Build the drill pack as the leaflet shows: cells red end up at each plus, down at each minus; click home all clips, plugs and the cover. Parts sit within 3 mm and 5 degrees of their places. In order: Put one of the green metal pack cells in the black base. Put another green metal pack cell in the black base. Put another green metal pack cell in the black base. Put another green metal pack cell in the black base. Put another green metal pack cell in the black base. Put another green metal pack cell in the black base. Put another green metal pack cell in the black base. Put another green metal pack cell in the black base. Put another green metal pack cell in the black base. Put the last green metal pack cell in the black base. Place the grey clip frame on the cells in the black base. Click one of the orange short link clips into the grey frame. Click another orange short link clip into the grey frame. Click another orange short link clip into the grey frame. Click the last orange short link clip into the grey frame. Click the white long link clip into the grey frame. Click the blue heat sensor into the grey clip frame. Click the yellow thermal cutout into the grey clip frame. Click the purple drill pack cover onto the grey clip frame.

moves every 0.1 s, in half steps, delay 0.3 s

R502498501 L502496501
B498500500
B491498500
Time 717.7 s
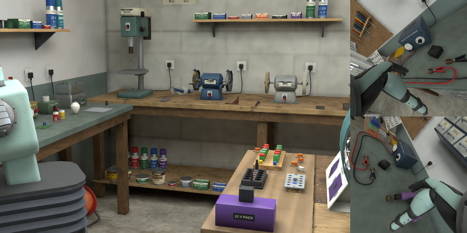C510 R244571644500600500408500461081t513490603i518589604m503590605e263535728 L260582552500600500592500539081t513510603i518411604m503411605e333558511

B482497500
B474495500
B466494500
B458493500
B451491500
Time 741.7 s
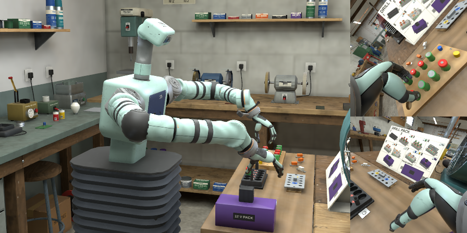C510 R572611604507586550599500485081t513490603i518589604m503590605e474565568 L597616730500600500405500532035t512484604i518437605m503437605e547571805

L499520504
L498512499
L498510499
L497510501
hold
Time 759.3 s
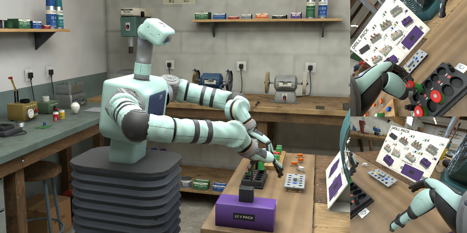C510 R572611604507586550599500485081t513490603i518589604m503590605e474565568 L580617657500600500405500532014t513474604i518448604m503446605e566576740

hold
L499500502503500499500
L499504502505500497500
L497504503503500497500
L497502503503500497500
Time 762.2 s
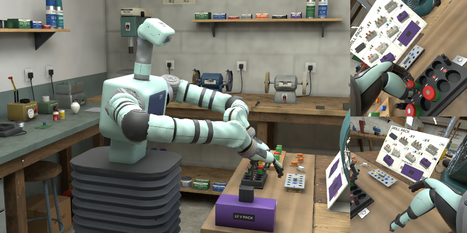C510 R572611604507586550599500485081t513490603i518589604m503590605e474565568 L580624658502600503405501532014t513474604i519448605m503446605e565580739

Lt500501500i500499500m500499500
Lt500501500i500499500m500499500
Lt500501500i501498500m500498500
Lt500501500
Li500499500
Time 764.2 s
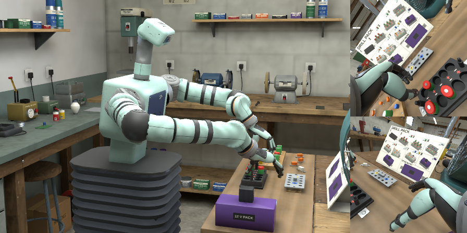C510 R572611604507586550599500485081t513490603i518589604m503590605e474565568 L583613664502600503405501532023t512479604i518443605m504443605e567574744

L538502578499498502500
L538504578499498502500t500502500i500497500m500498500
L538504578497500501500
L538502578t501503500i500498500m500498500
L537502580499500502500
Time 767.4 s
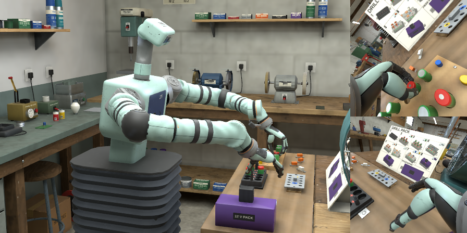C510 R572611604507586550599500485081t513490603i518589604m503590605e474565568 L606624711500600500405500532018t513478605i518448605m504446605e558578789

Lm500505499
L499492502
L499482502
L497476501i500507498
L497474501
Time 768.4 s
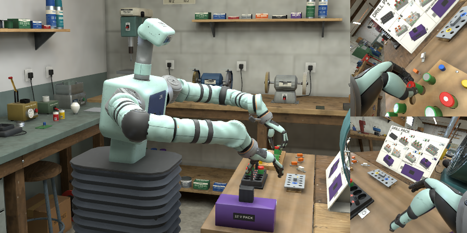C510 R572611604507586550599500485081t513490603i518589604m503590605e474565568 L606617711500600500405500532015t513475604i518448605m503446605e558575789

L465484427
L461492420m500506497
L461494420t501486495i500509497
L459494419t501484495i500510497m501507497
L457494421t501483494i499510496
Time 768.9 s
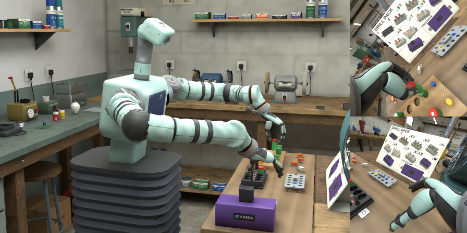C510 R572611604507586550599500485081t513490603i518589604m503590605e474565568 L600608696500600500405500531015t513475604i518448605m503446605e563571780

L456496422
L458496421
L460496422
L462496424
L460496424
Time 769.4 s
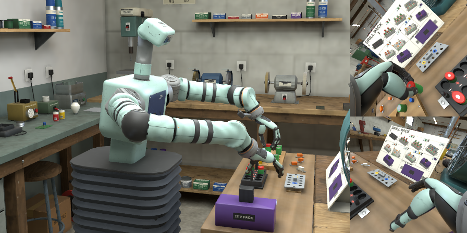C510 R572611604507586550599500485081t513490603i518589604m503590605e474565568 L589607673500600500405500531014t513475604i517449605m504447605e568570758

L460496422
L466498432
L473506453
L485512476
L492518491t500487496i500508498m500506498
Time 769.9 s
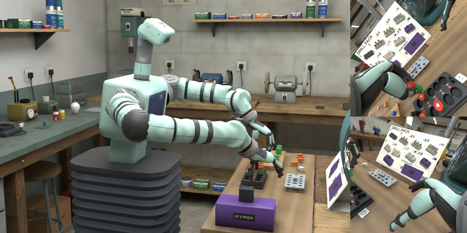C510 R572612604507586550599500485081t513490603i518589604m503590605e474565567 L579607651500600500405500531014t513474604i517449605m504447605e566569735

L498522499t500490497i500506498m500505498
L499524502
L499526504
L497526503t500489497
L497518503
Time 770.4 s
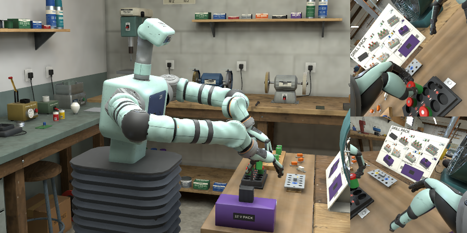C510 R572611604507586550599500485081t513490603i518589604m503590605e474565568 L576612645500600500405500531015t513475604i517449605m503447605e564571728

hold
hold
L499496502
hold
L497498501502500501500
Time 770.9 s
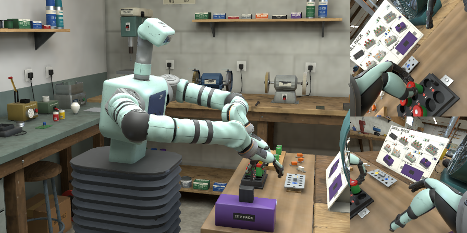C510 R572611604507586550599500485081t513490603i518589604m503590605e474565568 L576618645500600500405500532015t513475604i517449605m503447605e563575728

L497500501503500499500
L500500500504500499500
L500500500504500499500
L498500499503500497500
hold
hold
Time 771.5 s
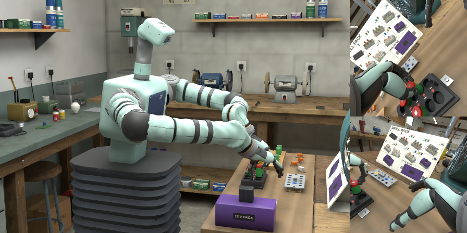C510 R572611604507586550599500485081t513490603i518589604m503590605e474565568 L576619645500600503405499532015t513475604i517449605m503447605e563575727

hold
L499498504
L498500506
L497502503
L497506503
L499508504
L499508502
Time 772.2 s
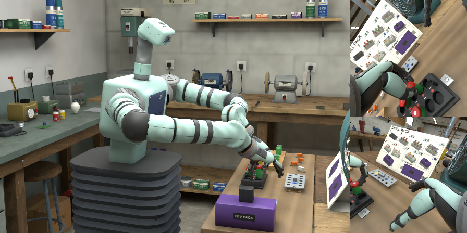C510 R572611604507586550599500485081t513490603i518589604m503590605e474565568 L576619645501600504405500532015t513475604i517449605m503447605e562575726

L499508502
L499506504
L497502503
hold
hold
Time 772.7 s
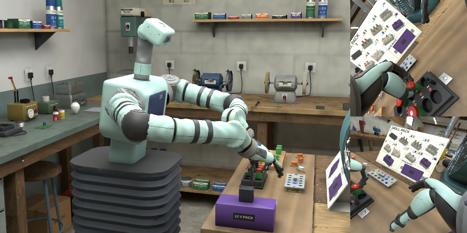C510 R572612604507586550599500485081t513490603i518589604m503590605e474565568 L576622645501600504405500532015t513475604i517449605m503447605e562577726

hold
Lt500494498i500503499m500503499
Lt499500500i500501500m500501500
Lt500501500i500499500m500499500
Lt500501500i500498500m500498500
Lt500501500i500497500m500497500
Lt500501500i500498500
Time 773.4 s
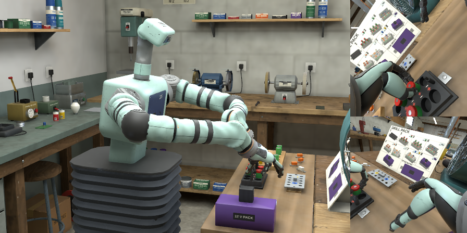C510 R572611604507586550599500485081t513490603i518589604m503590605e474565568 L576623645501600504405500532016t513476604i518449605m503447605e562577726

hold
hold
L499494502
L499486502
L499472502
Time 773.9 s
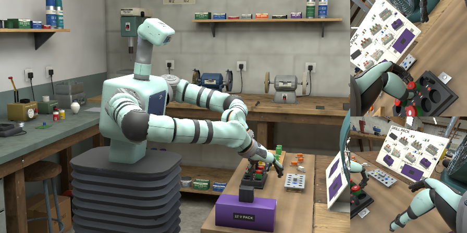C510 R572611604507586550599500485081t513490603i518589604m503590605e474565568 L576623645501600504405500532021t513478604i518446605m503443605e562577726

L499458502
L497460503i500499500
L497480503i500498500
L499492502
hold
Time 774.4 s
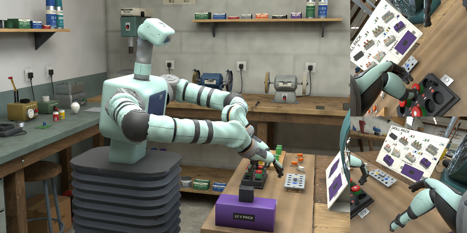C510 R572611604507586550599500485081t513490603i518589604m503590605e474565568 L576618645502600503405500532021t513478604i518446605m503443605e562574726

hold
L504484527i500499501
L510472554t500502500i500498501m500498500
L514482574499500502500
L518496586t500503500i500498500m500497500
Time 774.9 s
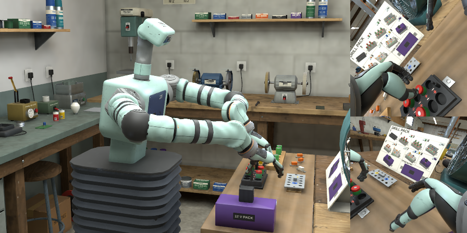C510 R572612604507586550599500485081t513490603i518589604m503590605e474565568 L576615645501600504405500532022t513478604i518444605m503443605e563573726

L521502591499500502500
L521504591t500502500i500498500m500498500
L519506590499498502500i500498500
L519504590497498501500t500502500i500498500m500498500
L518504592i500498500
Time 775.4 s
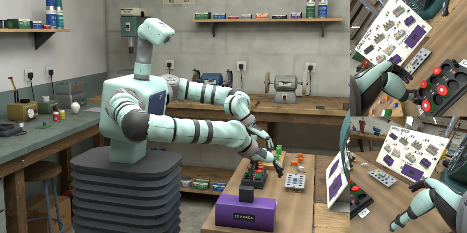C510 R572611604507586550599500485081t513490603i518589604m503590605e474565568 L581613664501600503405500532027t513481604i518441606m503441605e568572745

L518504592499500502500t500502500i500498500m500498500
L518504592499500502500t500502500i500498500m500498500
L519504588
L515512570
L510520547500500500500
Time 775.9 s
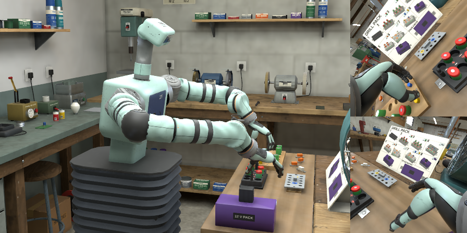C510 R572611604507586550599500485081t513490603i518589604m503590605e474565568 L586615689500600501405500531032t512483604i518438606m503438605e566573771

L506524527
L502524513
L498520506
L497514501
L497512501
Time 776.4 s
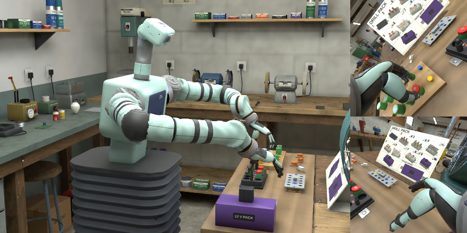C510 R572611604507586550599500485081t513490603i518589604m503590605e474565568 L590619705500600500405500532035t512484604i518437606m503437605e559574787

L497510501
hold
hold
L499498502
hold
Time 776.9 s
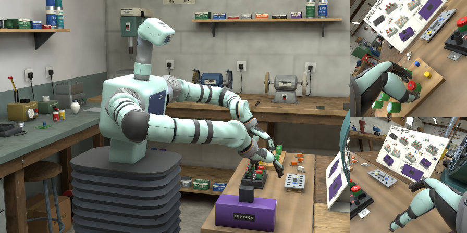C510 R572611604507586550599500485081t513490603i518589604m503590605e474565568 L590624705500600500405500532035t512484604i518437606m503437605e559577788

Lt500497500i500504500m500503500
L498496499t501497500i500503500m500501500
Lt501491499i500506499m500503499
Lt500496500i500505500m500504500
Lt500496500i500506500m500505500
Lt500498500m500504500
Lt500497500i500506500m500505500
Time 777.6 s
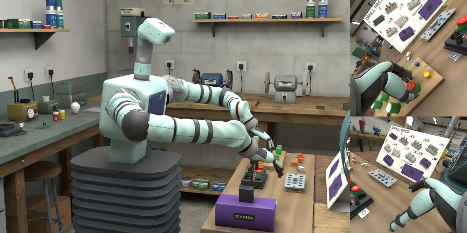C510 R572611604507586550599500485081t513490603i518589604m503590605e474565568 L590624705500600500405500531026t513479604i518442605m503439605e559577788

Lt500497500i500506500m500505500
Lt500502500i500502500m500505500
Lt500502500i500500499m500505500
Lt500494499i500505498m500501499
Lt501486497i499510497m500502499
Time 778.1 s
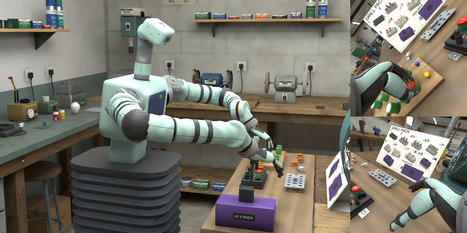C510 R572611604507586550599500485081t513490603i518589604m503590605e474565568 L590624705500600500405500532018t513477604i518448606m503446605e559577788

Lt501487497i499509498m500501499
L498496499t501486496i499509497m500503498
L498488499i500510497
L497478501m501504498
L497474501t501486496
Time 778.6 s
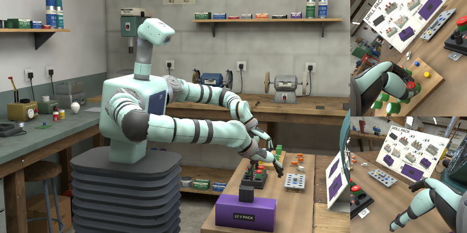C510 R572611604507586550599500485081t513490603i518589604m503590605e474565568 L590624705500600500405500532015t513476604i517450606m503447605e559577788

L497470501i499510496
L498452499t502486496
L496436492t502485496i499510496
L487442475t503485495
L479456455500498500500t503484495
